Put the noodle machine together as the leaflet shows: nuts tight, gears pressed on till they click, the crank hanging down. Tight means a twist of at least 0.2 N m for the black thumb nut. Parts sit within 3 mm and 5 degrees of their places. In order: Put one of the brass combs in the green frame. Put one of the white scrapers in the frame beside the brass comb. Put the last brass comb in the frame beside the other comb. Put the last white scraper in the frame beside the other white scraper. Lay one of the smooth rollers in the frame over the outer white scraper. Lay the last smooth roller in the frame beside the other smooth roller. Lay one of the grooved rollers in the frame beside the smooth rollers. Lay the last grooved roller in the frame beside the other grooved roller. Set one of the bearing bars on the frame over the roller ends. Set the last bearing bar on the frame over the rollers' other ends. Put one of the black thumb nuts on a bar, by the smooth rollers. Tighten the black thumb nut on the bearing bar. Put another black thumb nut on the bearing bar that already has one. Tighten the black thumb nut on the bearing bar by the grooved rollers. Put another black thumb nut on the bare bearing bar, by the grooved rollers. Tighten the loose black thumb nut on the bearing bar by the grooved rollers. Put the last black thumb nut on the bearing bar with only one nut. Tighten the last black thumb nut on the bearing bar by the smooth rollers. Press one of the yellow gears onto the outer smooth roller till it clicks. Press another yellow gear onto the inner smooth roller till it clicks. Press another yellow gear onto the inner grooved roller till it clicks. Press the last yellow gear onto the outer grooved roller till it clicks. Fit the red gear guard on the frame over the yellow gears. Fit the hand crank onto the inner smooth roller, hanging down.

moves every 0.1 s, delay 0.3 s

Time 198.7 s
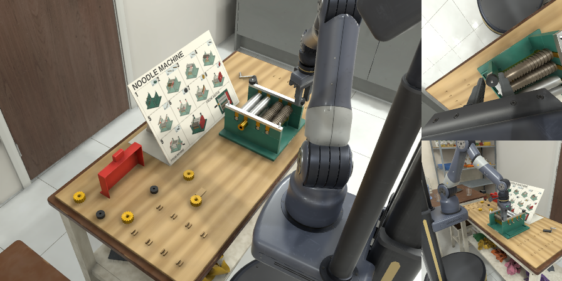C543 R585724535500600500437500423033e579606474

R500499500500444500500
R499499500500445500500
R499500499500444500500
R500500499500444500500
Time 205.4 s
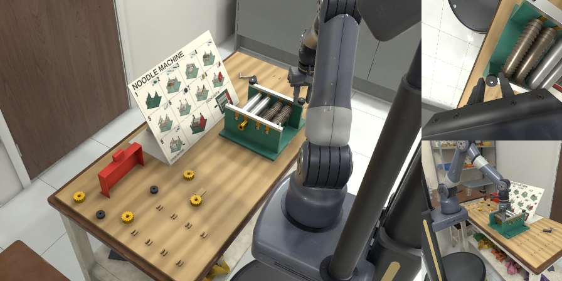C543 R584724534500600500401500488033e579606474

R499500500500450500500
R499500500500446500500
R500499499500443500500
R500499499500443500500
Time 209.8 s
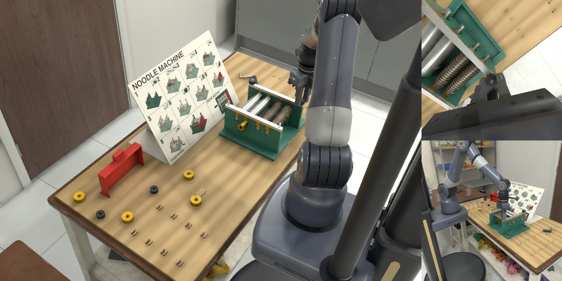C543 R585724534500600500594500533024e579606474

R500499499500553500500
R500499499500553500500
R500499499500553500500
R500499499500551500500
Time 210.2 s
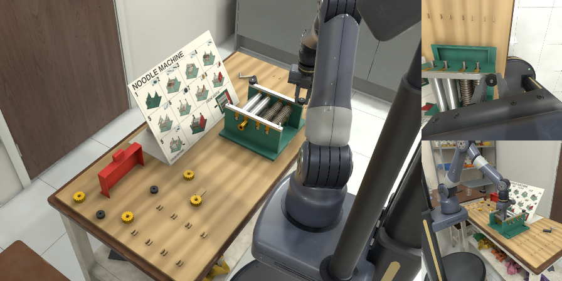C543 R585724534500600500589500454024e579606474

R500500499500547500500
R500499499500543500500
R500499499500540500500
R500499499500536500500
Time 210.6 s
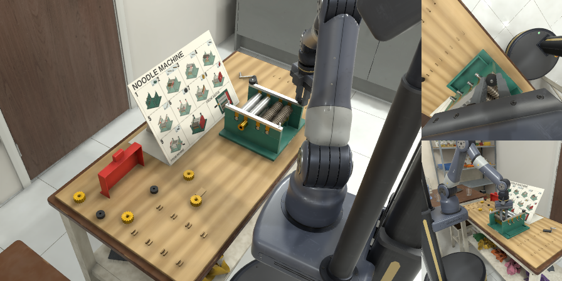C543 R584724534500600500533500406024e579606474

R500499499500533500500
R500499499500529500500
R500500499500526500500
R500500499500522500500
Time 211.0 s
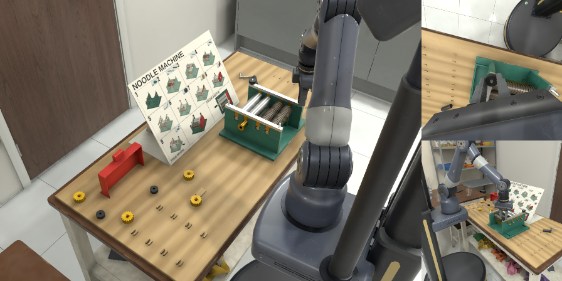C543 R584724534500600500481500402024e579606474

R500500499500518500500
R500500499500512500500
R500500499500506500500
hold
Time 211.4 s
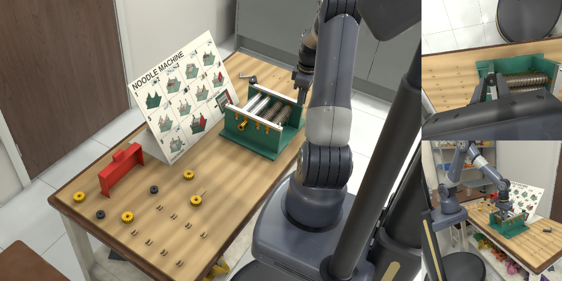C543 R584724534500600500451500413025e579606474

hold
R500500499500501500514
R500500499500501500510
hold
hold
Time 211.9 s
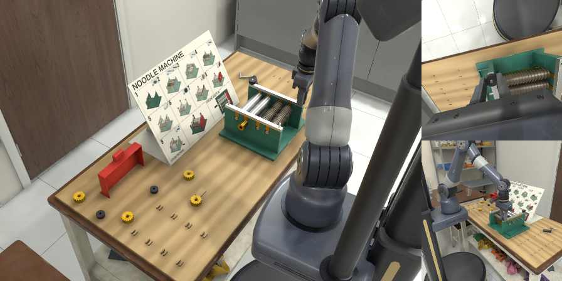C543 R584724534500600500448500415025e579606474

R500494500
R500485500
R500477499
R500473499
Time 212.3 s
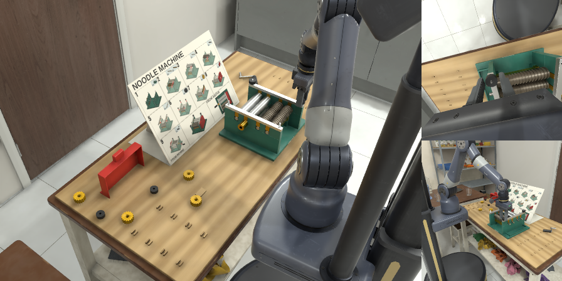C543 R584724534500600500447500415035e579606474

R495478496500497500500
R488485492500490500500
R477494486500481500509
R466502479500473500500
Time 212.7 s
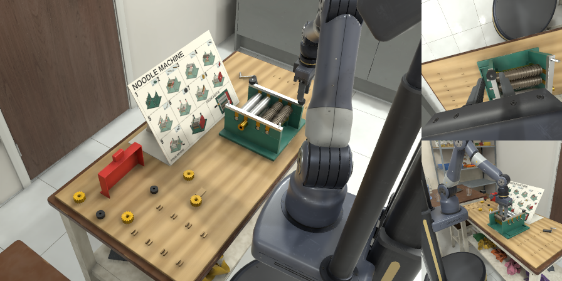C543 R584714534500600500447500415035e578602468

R458506473500467500500
R454508470500464500500
R452510469500462500500
R451511469500461500500
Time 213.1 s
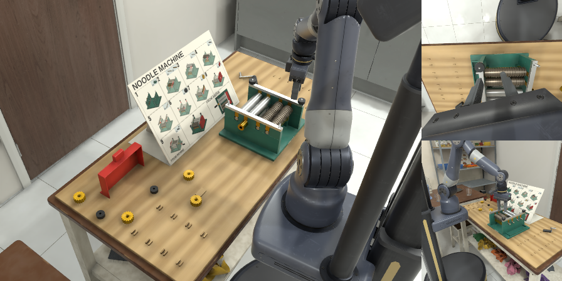C543 R573713527500600500477500403044e573599462

R451511469499461500500
R451512469499461501500
R452512469500461501500
R452512469500461501500
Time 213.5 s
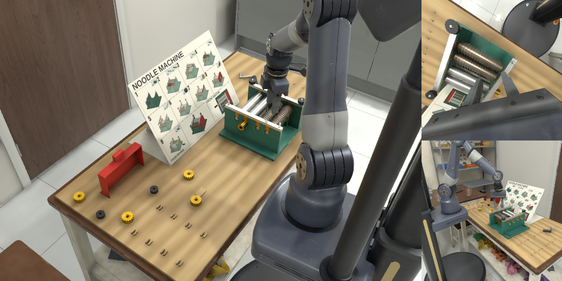C543 R552717514501600501534500406044e565598457

R451512470499461501500
R451513470499461500500
R451512470500462500500
R450511470500462501500
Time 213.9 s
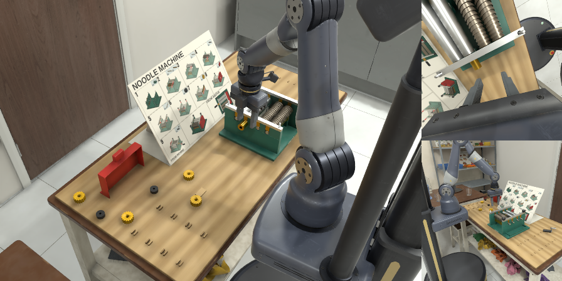C543 R530723501500600500581500441044e555598454

R450510470499462501500
R451512469499461501500
R451512469500461501500
R452511471500461501500
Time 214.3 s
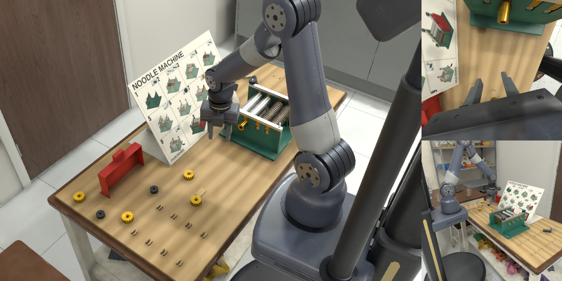C543 R509728488501600501600499495044e543602452

R453511473499462500500
R454512473499462500500
R457512474500464501500
R462512477500469501500
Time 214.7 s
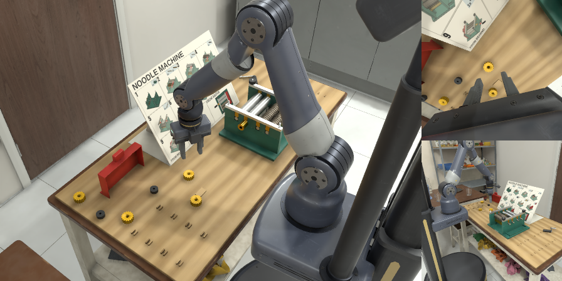C543 R487733475500600501585499552044e529607449

R469513481499475500500
R476514485499480500500
R485513491500487501500
R493511496
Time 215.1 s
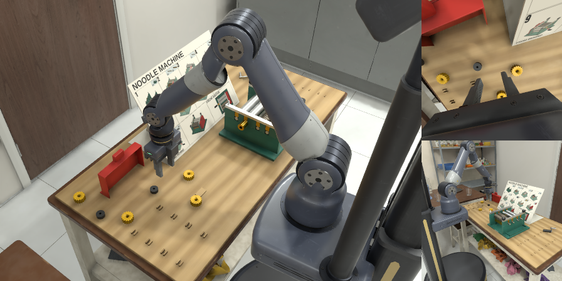C543 R469738464501600500549499587044e517614445

R498507499500499501500
hold
hold
hold
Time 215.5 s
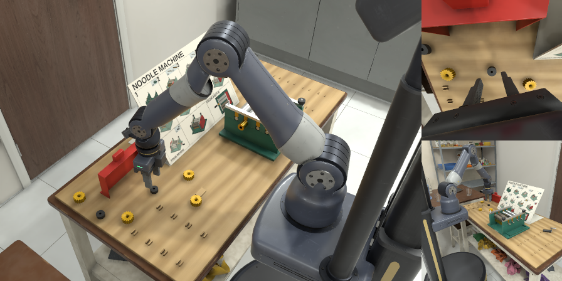C543 R463744461500600500535500594044e513619444

hold
hold
R502499501
R502500502
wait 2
R501499500
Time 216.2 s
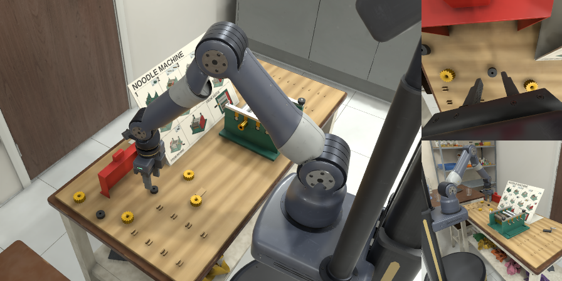C543 R464744461500600500535500594044e513618444

R501500500
R501506499
R501513499
R501519499
R501521499
